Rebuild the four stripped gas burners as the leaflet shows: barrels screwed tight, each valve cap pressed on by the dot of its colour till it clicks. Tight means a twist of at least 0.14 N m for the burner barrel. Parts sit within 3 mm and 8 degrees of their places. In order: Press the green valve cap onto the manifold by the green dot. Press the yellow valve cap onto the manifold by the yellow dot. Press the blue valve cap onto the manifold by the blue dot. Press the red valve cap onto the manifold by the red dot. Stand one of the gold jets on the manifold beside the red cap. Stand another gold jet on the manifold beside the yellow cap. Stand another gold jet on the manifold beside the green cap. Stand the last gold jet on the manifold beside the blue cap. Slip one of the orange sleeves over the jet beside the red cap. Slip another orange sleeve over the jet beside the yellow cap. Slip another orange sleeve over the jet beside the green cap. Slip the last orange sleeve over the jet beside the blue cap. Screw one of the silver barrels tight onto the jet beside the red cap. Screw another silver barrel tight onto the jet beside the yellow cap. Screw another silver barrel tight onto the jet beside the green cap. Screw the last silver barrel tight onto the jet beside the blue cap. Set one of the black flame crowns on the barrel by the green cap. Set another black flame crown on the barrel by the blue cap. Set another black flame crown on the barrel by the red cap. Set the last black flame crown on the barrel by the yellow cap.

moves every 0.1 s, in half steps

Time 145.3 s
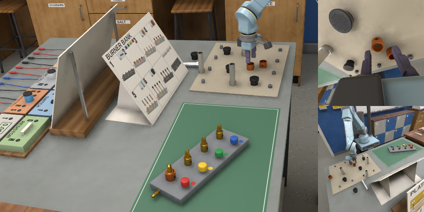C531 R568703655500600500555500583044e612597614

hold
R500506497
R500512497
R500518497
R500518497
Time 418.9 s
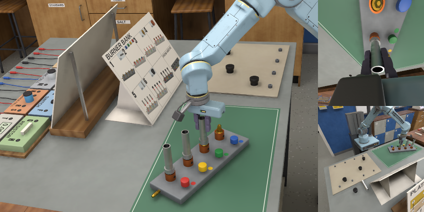C531 R510689524500600500586500448021e575596549

R504504501500540500500
R504504501500540500500
R504504501500540500500
R504502501500538500500
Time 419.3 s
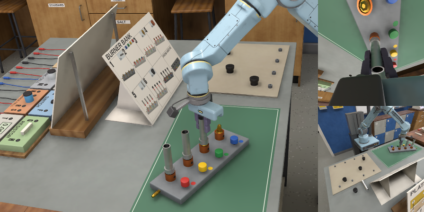C531 R510689525500600500566500425021e576595546

R504502501500538500500
R504502501500540500500
R504502501500538500500
R503502500500522500500
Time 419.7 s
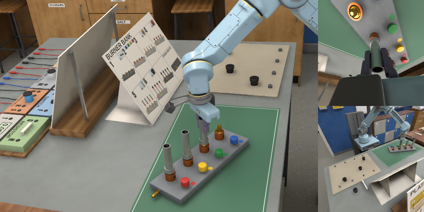C531 R511689525500600500542500409021e577594543

hold
hold
R501502498500500500514
R501502498500500500510
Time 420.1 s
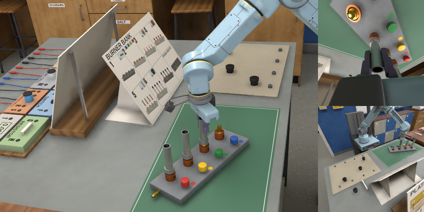C531 R511689525500600500539500408024e578594543

hold
hold
R501502498500498500500
R497502500500492500500
